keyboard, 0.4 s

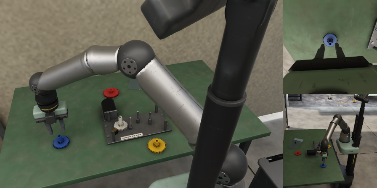R -328 675 633, 0 100 0, 97 0 26, 35. Base. Camera 750, 0 62 79, 100 0 0

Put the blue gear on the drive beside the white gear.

> f4
